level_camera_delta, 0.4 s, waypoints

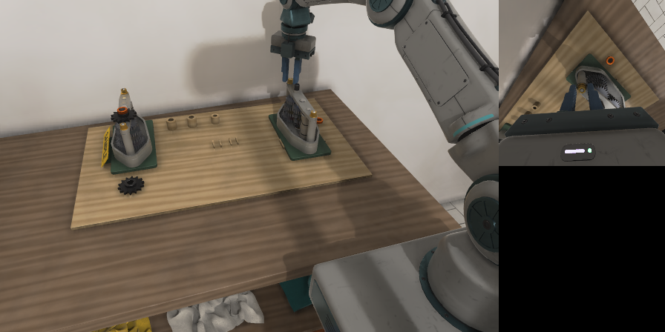R 114 469 946, 0 100 0, 88 0 -47, 21. Base. Camera 613, 0 64 77, 100 1 0

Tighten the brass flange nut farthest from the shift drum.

R500500500500502500479 B500500500
